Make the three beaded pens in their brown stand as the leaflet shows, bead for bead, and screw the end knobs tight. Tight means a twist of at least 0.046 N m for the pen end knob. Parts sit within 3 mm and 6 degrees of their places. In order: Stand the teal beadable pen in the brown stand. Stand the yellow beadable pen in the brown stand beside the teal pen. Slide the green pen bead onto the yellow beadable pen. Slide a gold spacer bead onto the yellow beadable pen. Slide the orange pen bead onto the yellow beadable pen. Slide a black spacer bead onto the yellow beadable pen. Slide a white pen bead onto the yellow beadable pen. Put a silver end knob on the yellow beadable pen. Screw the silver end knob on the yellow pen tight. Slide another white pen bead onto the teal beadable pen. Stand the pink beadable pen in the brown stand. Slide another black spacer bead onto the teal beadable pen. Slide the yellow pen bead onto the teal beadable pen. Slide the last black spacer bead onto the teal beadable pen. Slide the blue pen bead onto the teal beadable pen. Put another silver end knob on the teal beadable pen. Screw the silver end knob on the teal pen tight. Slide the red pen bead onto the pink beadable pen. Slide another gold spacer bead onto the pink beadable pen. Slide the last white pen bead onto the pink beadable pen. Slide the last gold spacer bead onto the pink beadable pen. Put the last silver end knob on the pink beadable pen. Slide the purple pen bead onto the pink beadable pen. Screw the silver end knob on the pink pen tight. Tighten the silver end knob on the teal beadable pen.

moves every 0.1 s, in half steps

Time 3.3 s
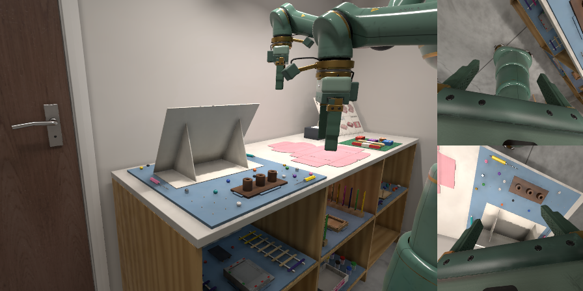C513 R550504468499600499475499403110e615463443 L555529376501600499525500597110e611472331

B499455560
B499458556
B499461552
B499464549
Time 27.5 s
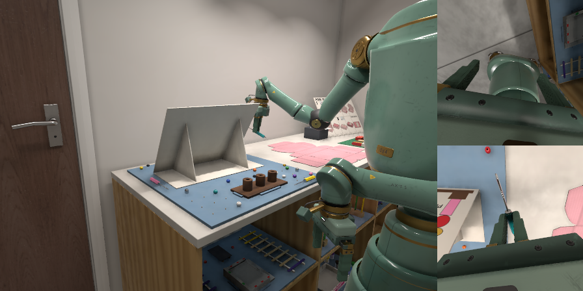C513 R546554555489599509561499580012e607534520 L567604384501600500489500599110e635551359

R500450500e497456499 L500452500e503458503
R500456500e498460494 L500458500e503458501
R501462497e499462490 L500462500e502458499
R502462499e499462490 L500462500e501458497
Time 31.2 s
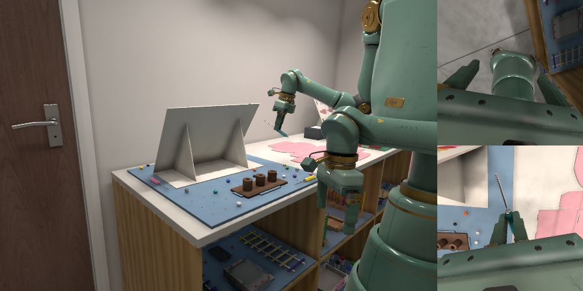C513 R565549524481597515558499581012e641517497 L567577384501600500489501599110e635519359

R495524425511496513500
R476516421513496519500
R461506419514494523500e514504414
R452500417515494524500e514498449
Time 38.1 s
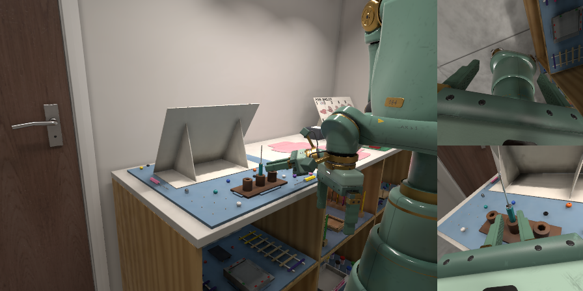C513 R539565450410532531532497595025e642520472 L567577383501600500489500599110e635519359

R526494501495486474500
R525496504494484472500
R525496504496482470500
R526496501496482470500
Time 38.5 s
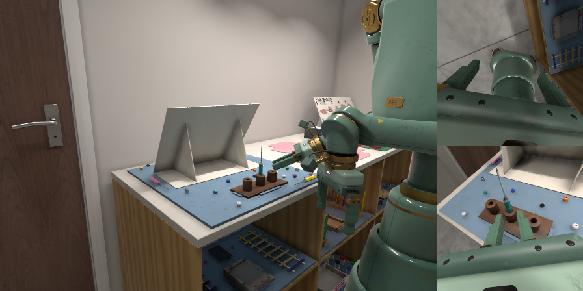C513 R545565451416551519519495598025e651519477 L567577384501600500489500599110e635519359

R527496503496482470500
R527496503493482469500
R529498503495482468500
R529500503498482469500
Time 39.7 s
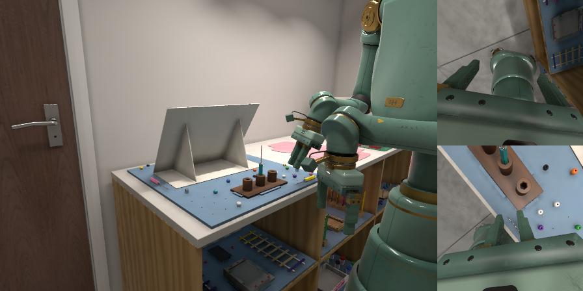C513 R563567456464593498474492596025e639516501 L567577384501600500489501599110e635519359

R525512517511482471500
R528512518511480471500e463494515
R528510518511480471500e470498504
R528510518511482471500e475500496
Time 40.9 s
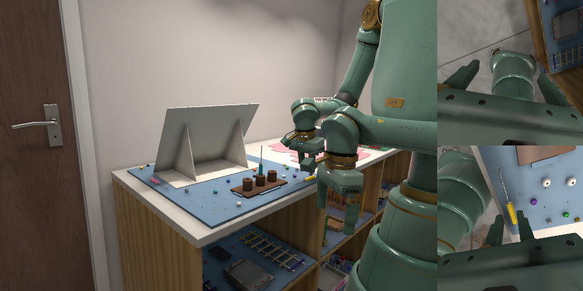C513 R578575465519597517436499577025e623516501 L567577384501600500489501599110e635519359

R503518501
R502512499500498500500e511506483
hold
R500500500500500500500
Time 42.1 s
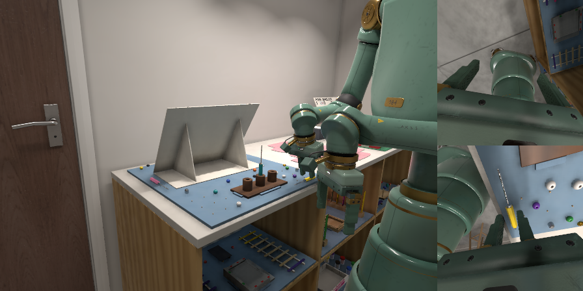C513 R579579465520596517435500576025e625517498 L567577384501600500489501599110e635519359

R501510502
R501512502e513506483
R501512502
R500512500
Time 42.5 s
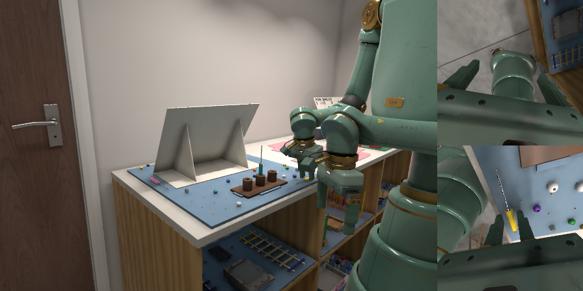C513 R579581466520596517435500576025e628518495 L567577383501600500489501599110e635519359

R500510500
R500506500
R500504500
hold
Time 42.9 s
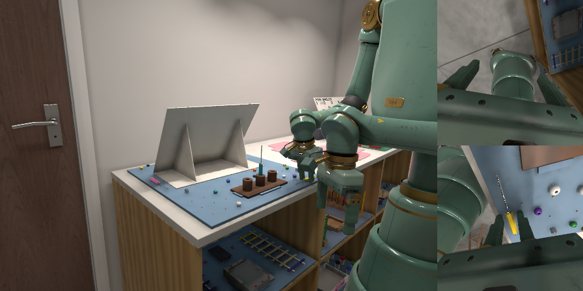C513 R579583466520596517435500576025e628518494 L567577384501600500489501599110e635519359

R502502499
hold
hold
R500500500
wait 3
R500500500500500500494
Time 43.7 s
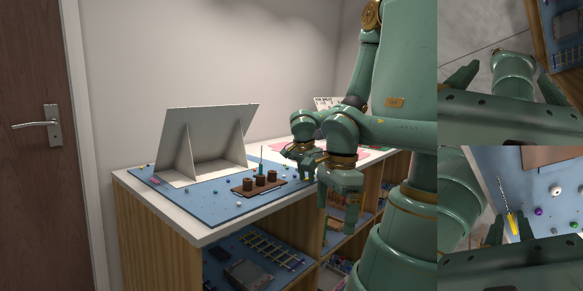C513 R579583466520596517435500576025e628518493 L567577384501600500489500599110e635519359

hold
R500500500500500500494
hold
R500500500500500500495
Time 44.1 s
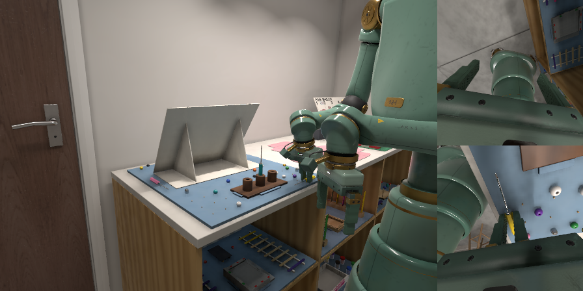C513 R579583466520596517435500576013e628518493 L567577384501600500489501599110e635519359

hold
hold
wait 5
R502494499
R502488499
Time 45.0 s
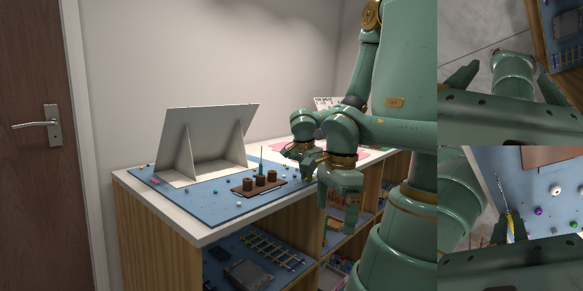C513 R579583466520596517435500576012e628518494 L567577384501600500489501599110e635519359

R500478500
R498470501499502503500
R496468499499504504500
R494468500498508507500
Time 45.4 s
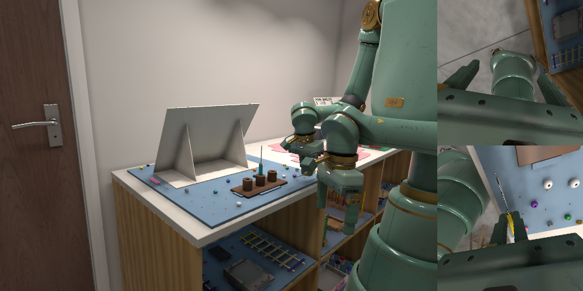C513 R578577466518597517436498577012e628518496 L567577384501600500489501599110e635519359

R489472498498516511500
R484476497498522518500
R480482497497524520500
R478484497495526523500
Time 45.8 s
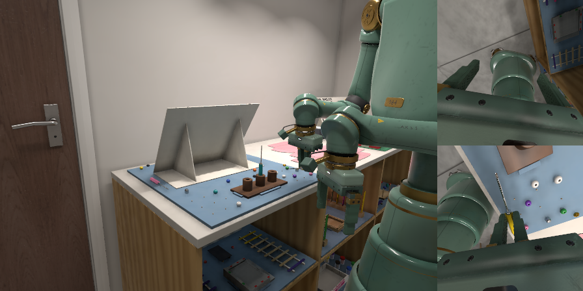C513 R574572465507599512450494587012e632518496 L567577384501600500489500599110e635519359

R478484497496528525500
R478484497496528525500
R478484497496528525500
R478482497496528525500
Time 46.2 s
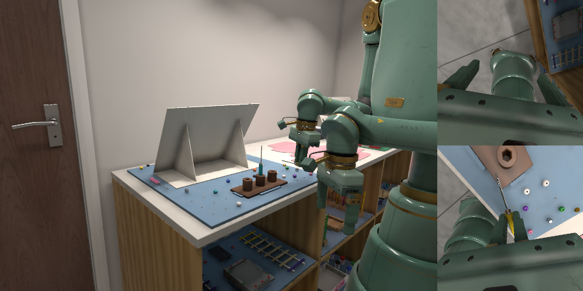C513 R570568465491599508471490595012e639519490 L567577384501600500489501599110e635519359

R478482499496528525500
R478482499495528523500
R477482500495528523500
R476484498496528525500
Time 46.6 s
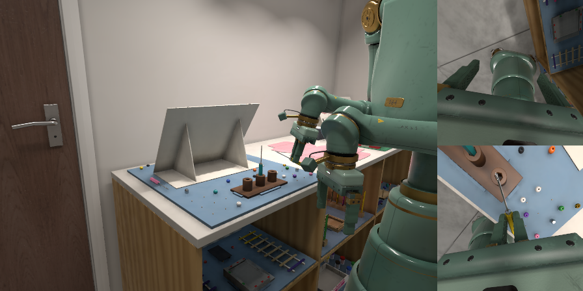C513 R566565464478597508491490599012e645519483 L567577384501600500489501599110e635519359

R476484498496528525500
R478482499498528524500
R479482501498526524500
R479482501496526525500e521494476
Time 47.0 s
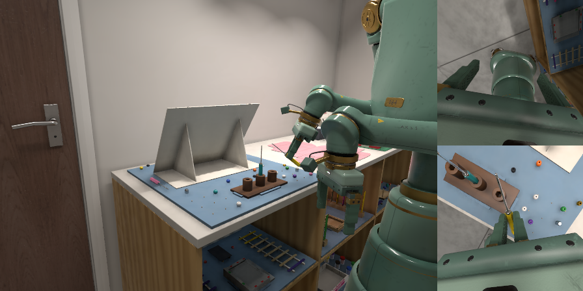C513 R560561464461591512516494599012e650519475 L567577384501600500489500599110e635519359

R478484499497524527500e516496492
R478486499499520528500e515498505
R479490501504514530500
R480490498507508531500
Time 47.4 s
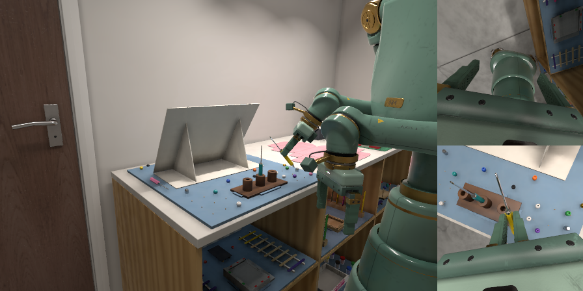C513 R555559464445581519530498595012e654518474 L567577384501600500489501599110e635520359

R483490495510504535500
R484490497513502536500
R484490497513502536500e517494511
R482490498512502534500e506498523
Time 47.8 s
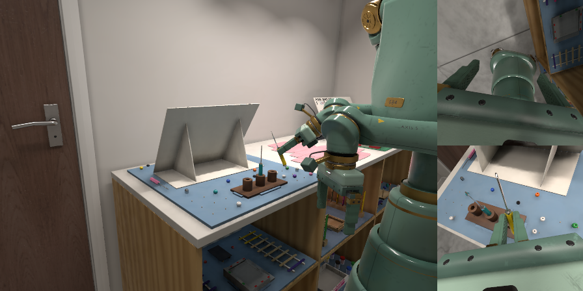C513 R551556464427562527532498595012e659516474 L567577383501600500489500599110e635519359

R482490498512500534500
R486490496512500534500
R487492494512502534500
R487494494509502533500
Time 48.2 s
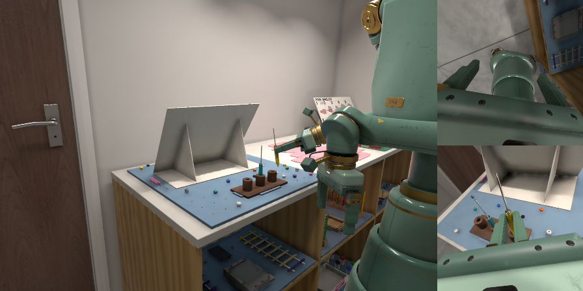C513 R548555463415543531534498594012e660516474 L567577384501600500489501599110e635519359

R488496496507500527500
R493500498507500521500
R496502499505500513500
hold
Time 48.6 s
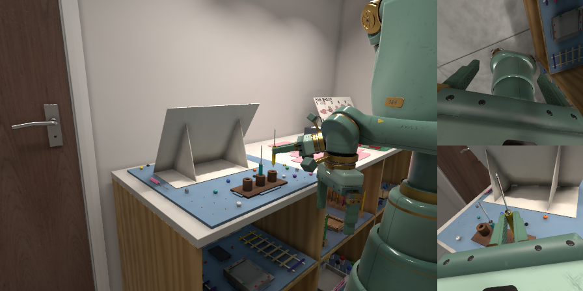C513 R546554462409527533534498594012e657517475 L567577384501600500489501599110e635519359

R498502501501500502500
hold
hold
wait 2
R500502500
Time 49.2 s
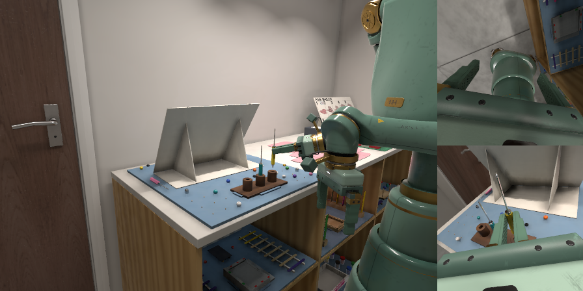C513 R546555462409526533534498594012e657517475 L567577384501600500489501599110e635519359

R500506500
R500510500
R500510500
R500510500
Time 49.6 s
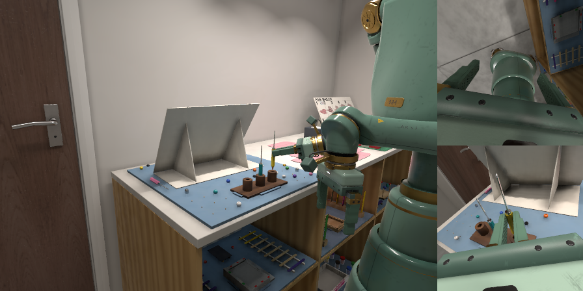C513 R546557462409526533534498594012e656517476 L567577384501600500489501599110e635519359

R500510500
R499510498
R499510498
R500510500
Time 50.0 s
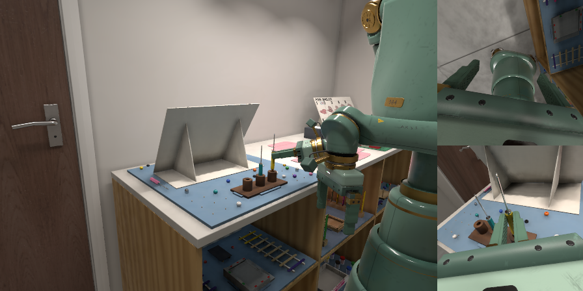C513 R546559462409526533534498594012e655518476 L567577384501600500489500599110e635519359

R500512500
R500512500
R501512502
R501510502
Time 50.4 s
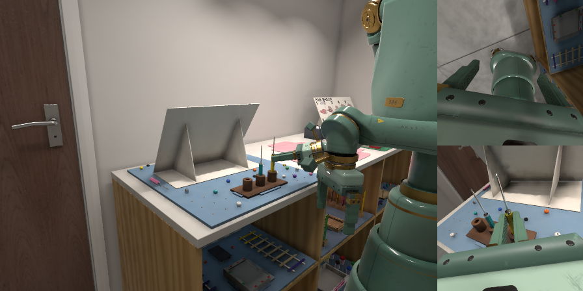C513 R546562462409526533534498594012e653518476 L567577384501600500489501599110e635519359

R500510500
R500512500
R502510499
R502510499
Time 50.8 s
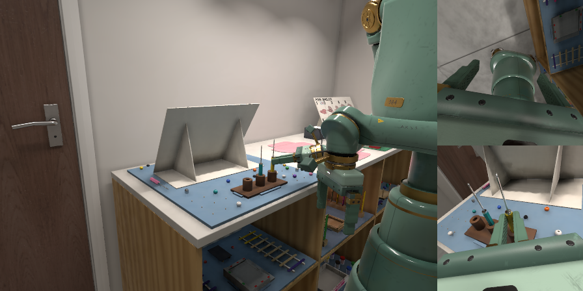C513 R546564462409526533534498594012e652518476 L567577384501600500489501599110e635519359

R500510500
R500510500
R502508499
R502504499
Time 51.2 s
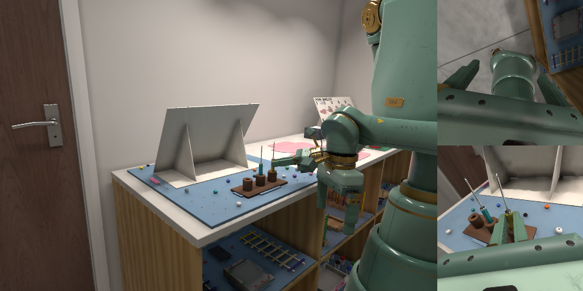C513 R546566462409526533534498594012e651518477 L567577384501600500489501599110e635519359

R500502500
R500504500
R500504500
R499504498
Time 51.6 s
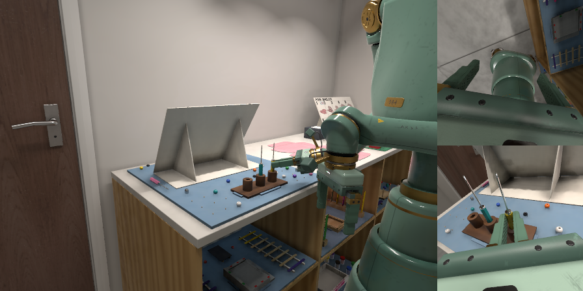C513 R546567462409526533534498594012e651518477 L567577384501600500489501599110e635519359

R499504498
R500506500
R500500500
hold
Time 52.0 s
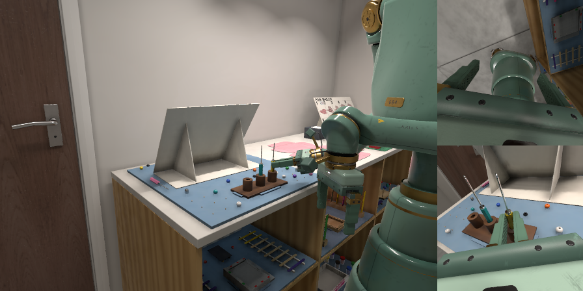C513 R546567462409526533534498594012e650519477 L567577384501600500489501599110e635519359

hold
hold
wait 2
R500500500500500500515
R500500500500500500513
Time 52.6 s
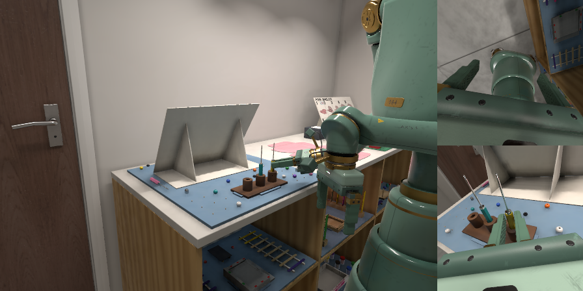C513 R546567462409526533534498594028e651519476 L567577384501600500489501599110e635519359

hold
hold
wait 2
R506498498
R511496496
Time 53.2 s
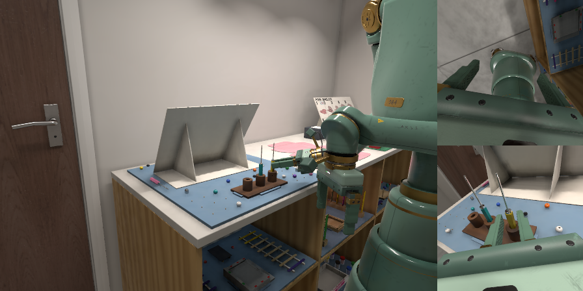C513 R546567462409526533534498594025e651518476 L567577384501600500489501599110e635519359

R518494496499500496500
R522494496497500492500
R523498498497498484500
R520500503494498477500
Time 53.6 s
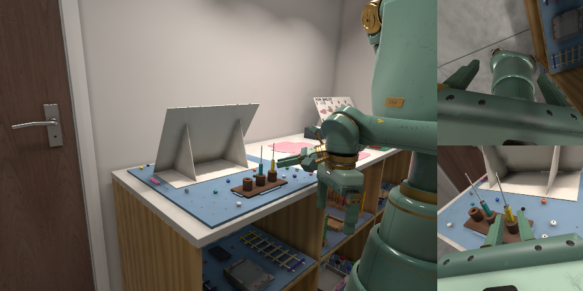C513 R550566461411532532533498594025e656517476 L567577384501600500489500599110e635519359

R515502507492496471500
R512502511491496469500
R510502511491496467500
R508502512490494465500
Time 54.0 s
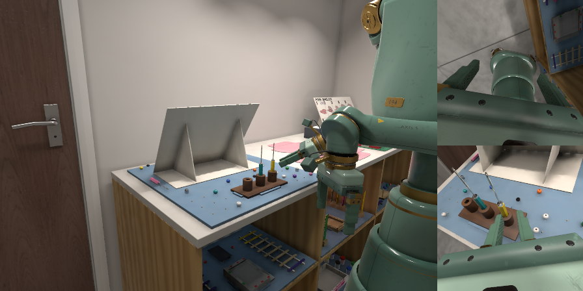C513 R553567464422556526529496595025e661515475 L567577383501600500489500599110e635519359

R510502511492494465500
R510502509492494465500
R512504509490494465500
R512504509490496465500
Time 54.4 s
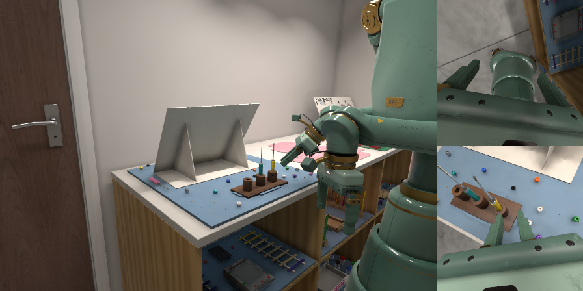C513 R556568466438576519524496597025e658517481 L567577384501600500489500599110e635519359

R512502511491496463500
R510502511491494463500
R513502512490494465500
R513500512490496465500
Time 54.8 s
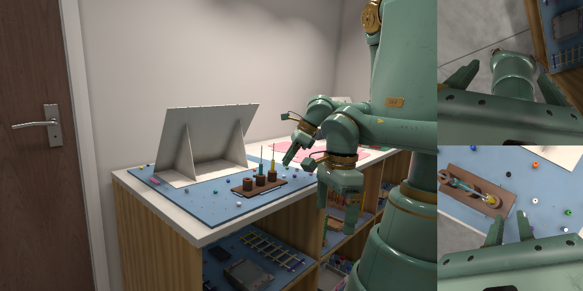C513 R559568468459591510519498598025e650518486 L567577384501600500489500599110e635519359

R514500516492494465500
R514502523495490468500
R515504531497484473500
R516508539498480477500e481494536
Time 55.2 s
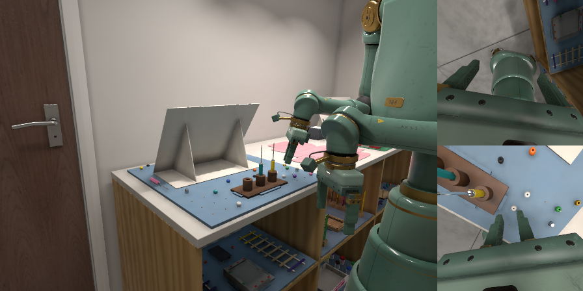C513 R562569473479598504509498600025e642518494 L567577384501600500489500599110e635519359

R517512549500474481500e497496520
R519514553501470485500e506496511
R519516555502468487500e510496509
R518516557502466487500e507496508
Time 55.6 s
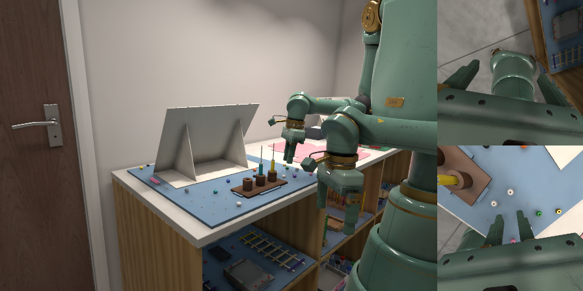C513 R566572484489599501486498599025e642517498 L567577384501600500489500599110e635519359

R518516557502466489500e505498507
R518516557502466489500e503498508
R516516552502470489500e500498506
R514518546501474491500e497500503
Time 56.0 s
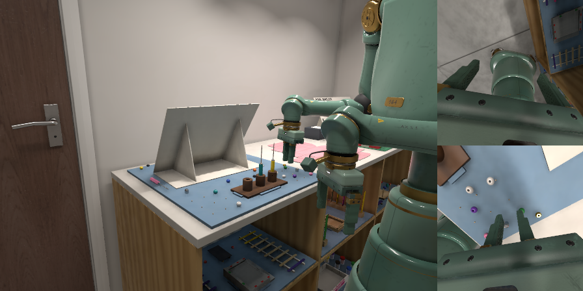C513 R569575495497600500465499594025e643516499 L567577384501600500489500599110e635519359

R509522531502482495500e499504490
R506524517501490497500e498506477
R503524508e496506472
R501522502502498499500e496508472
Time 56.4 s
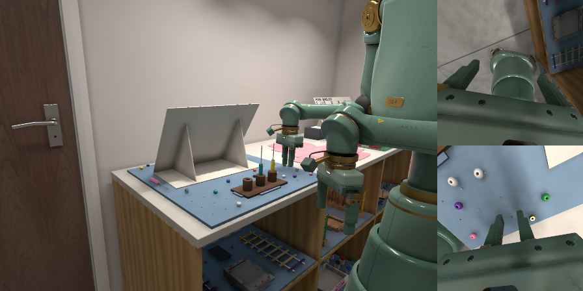C513 R570581500500600500457500590025e642517496 L567577384501600500489500599110e635519359

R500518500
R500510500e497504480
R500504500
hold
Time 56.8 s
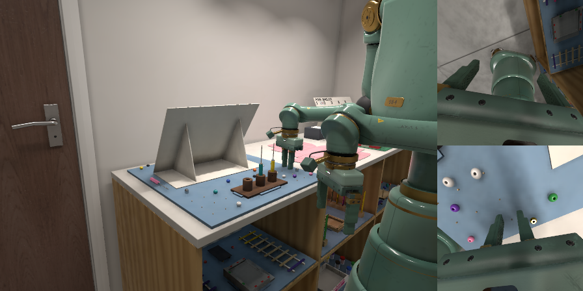C513 R570583500500600501456499590025e642518492 L567577384501600500489500599110e635519359

hold
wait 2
R502494499
R502490499e500502489
R498482505500504500500e496504482
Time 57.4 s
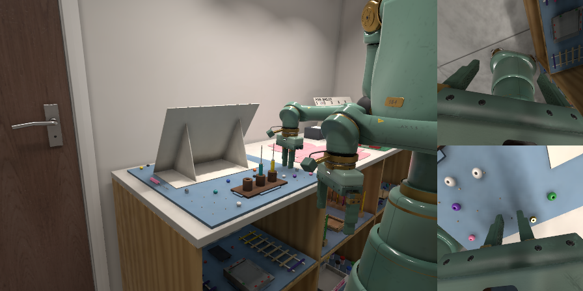C513 R570581500500600501457499590025e642518491 L567577384501600500489501599110e635519359

R492476513500506500500e490504482
R482476526500512500500e476504485
R472482535500518500500e461504486
R465488544500522500500e449504488
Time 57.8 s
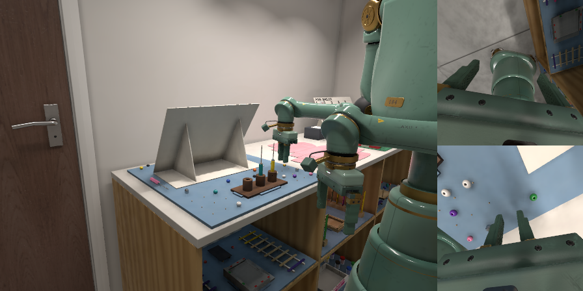C513 R566577506500600501467499594025e637519487 L567577384501600500489501599110e635519359

R462494549499524498500
R467500544500522500500
R473504533502516499500
R485508518502510499500
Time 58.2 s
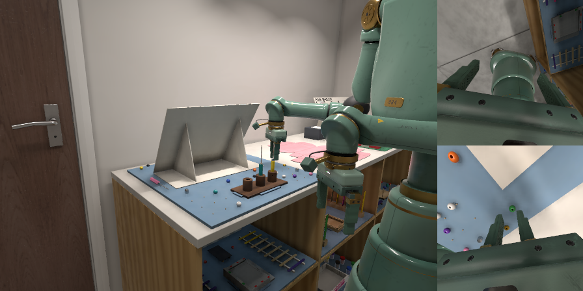C513 R559577514501600500480500598025e627519488 L567577384501600500489501599110e635519359

R493510509
R497514503
R498514501e491500482
R500514500
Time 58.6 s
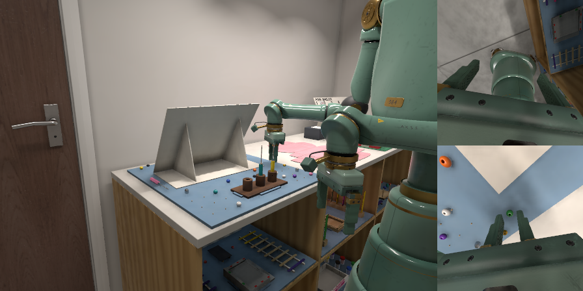C513 R558580515501600500481500598025e625519486 L567577384501600500489501599110e635519359

R502514499e492502477
R503512501
R499506498
hold
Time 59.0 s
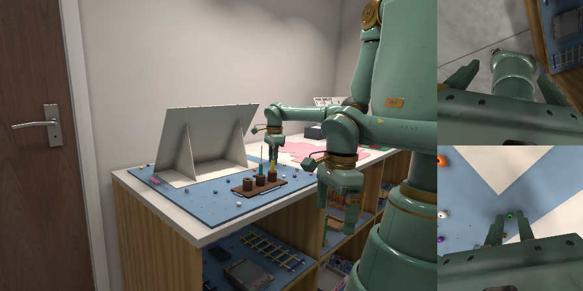C513 R558583515501600501481499598025e624519483 L567577384501600500489501599110e635519359

R500500500
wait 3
R500502500500500500496
R500504500
R497506499
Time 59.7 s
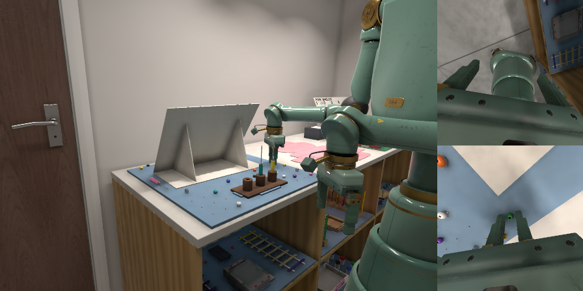C513 R558583515501600501481499598021e623519483 L567577384501600500489501599110e635519359

R497506499
R498502501
hold
hold
hold
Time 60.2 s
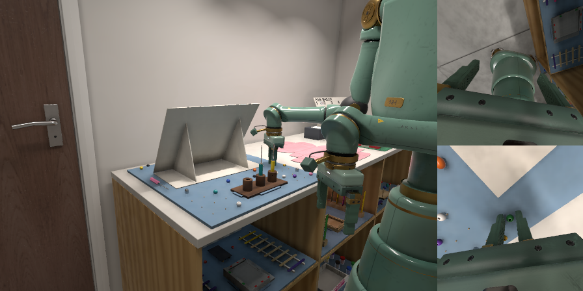C513 R558584515501600501481499598021e623519483 L567577384501600500489501599110e635519359

R500500500500500500497
hold
R500500500500500500497
hold
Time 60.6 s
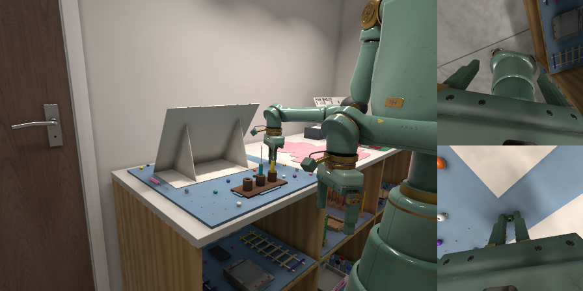C513 R558584515501600501481499598016e623519483 L567577384501600500489501599110e635519359

R500498500500500500497
hold
R502500499500500500497
R502500499
R500500500500500500497
R500498500500500500497
R500498500500500500497
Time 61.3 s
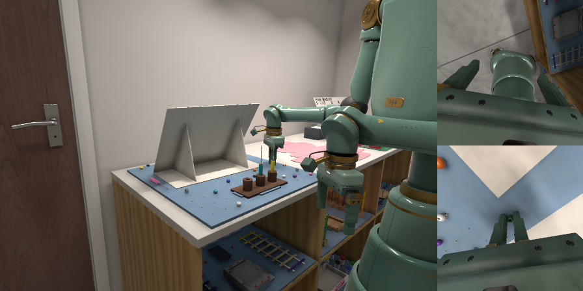C513 R558584515501600501481499598013e623519483 L567577384501600500489501599110e635519359

R500500500500500500497
R500500500501500502497
R502500499500500500497
R502500499500500500497
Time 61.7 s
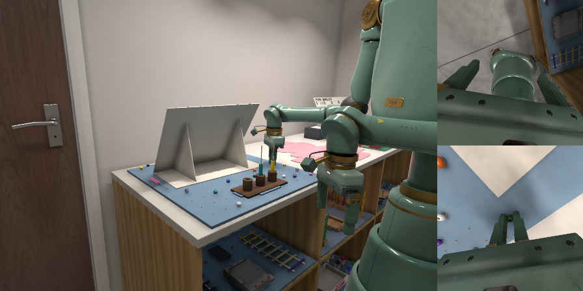C513 R558584515501600501481499598013e623519483 L567577384501600500489501599110e635519359

R500498500500500500497
R500498500500502500497
R500500500500500500497
R500498500500500500497
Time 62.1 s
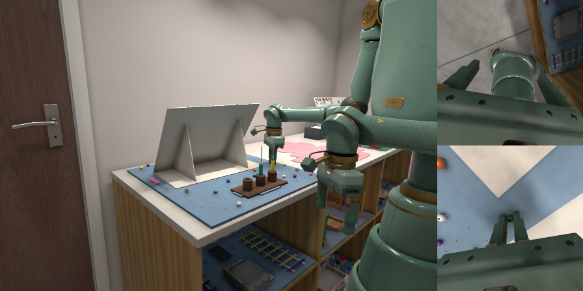C513 R558584515501600501481499598013e623519483 L567577384501600500489501599110e635519359

R501494497
R504488494500500500497
R507480491500500500497
R509470484500502500497
